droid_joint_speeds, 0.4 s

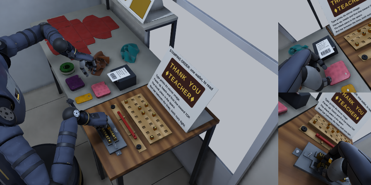R joints 34 57 -48 137 29 -81 59, 450 -198 40, 10 1 -100, 99 10 10, 3, tips 15 33 124, 17 58 126, 7 45 62, -10 42 56, -22 42 51. L joints 74 42 -68 129 50 -92 90, 483 92 143, 3 -24 -97, -99 -13 0, 11, tips 15 -28 124, 15 -65 125, 6 -44 74, -10 -40 66, -22 -39 59. Torso joints 630. Camera 346 -934 1061, 26 63 -73, 92 -38 0

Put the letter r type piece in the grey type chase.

[0.00, 0.00, 0.00, 0.00, -0.01, 0.00, 0.00, 0.95, -0.004, -0.036, 0.010, -0.004, 0.037, 0.012, 0.000, 0.000, 0.000, 0.000, 0.000, 0.000, 0.000, 0.000, 0.000, 0.00, 0.00, 0.00, 0.00, 0.00, 0.00, 0.00, 0.88, 0.000, 0.000, 0.000, 0.000, 0.000, 0.000, 0.000, 0.000, 0.000, 0.000, 0.000, 0.000, 0.000, 0.000, 0.000, 0.000]
